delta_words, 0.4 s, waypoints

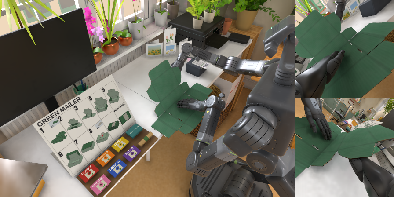R 167 850 1056, -7 99 -8, -68 -11 -73, 29, tips 55 104 75, 27 143 97, 4 153 102, -17 145 97, -40 123 85. L 252 895 800, -7 99 8, 67 10 -74, 30, tips 55 -104 74, 26 -144 96, 4 -153 102, -17 -144 98, -40 -123 85. Base. Camera 1609, -1 69 72, 100 2 0

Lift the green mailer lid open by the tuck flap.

R right 10 up 9 near 24 ccw 2 open 1t501500500i501500500r500500500l500500500 L right 2 down 9 near 3 tipnear 3 tipright 2 close 15t501500499i500500500m502519517r500500500l500500500
